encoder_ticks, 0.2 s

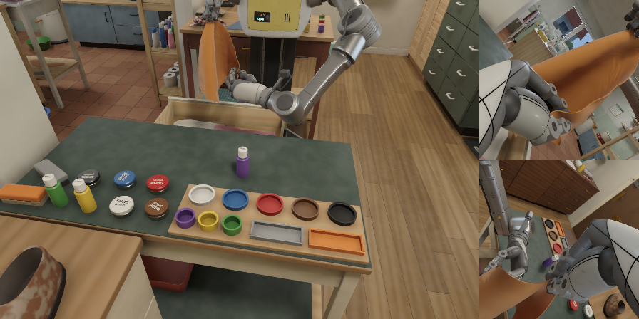R joints 75 67 -37 108 -92 77 -171, 570 -158 1141, 17 -4 -99, 68 73 9, 0, tips 17 41 135, 25 53 136, 6 53 136, -11 52 131. L joints 82 26 -115 65 31 79 138, 549 -88 962, -93 -36 6, -36 93 -1, 0, tips 18 -44 134, 25 -58 136, 6 -57 134, -11 -53 131. Torso joints 650. Base. Camera 1506 62 1376, -77 -11 -63, -15 99 0
2903,2811,1622,3274,997,2928,104,0,17,41,135,25,53,136,6,53,136,-11,52,131,2978,2343,734,2784,2399,2944,3619,0,18,-44,134,25,-58,136,6,-57,134,-11,-53,131,650,0,0,2048

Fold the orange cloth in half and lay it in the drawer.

2898,2819,1621,3277,997,2934,136,0,19,59,130,23,44,132,6,48,134,-11,52,131,2989,2396,748,2860,2396,2860,3586,0,19,-54,130,23,-50,133,6,-56,133,-11,-53,131,650,0,0,2048
